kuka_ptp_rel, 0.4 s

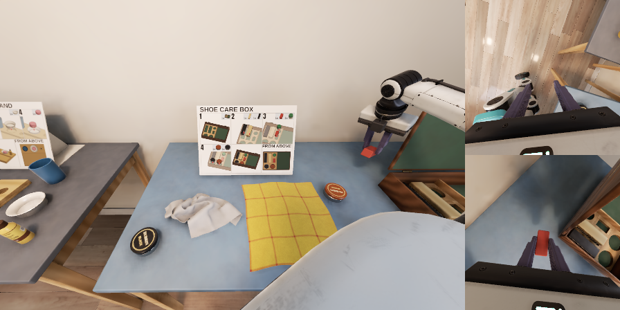R joints 90 103 -85 84 68 -91 69, 260 -760 157, -6 -37 -93, -100 0 7, 31. L joints 139 79 -125 134 -75 93 -42, 302 314 182, 0 -1 -100, 100 -9 0, 61. Torso joints 364. Base. Head -32 40. Camera 142 -45 523, 65 -41 -64, -53 -85 0

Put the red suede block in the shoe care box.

R: PTP_REL {A1 4.26, A2 7.57, A3 2.30, A4 0.42, A5 9.43, A6 -2.24, A7 -26.46}
R: GRIP(19.8)
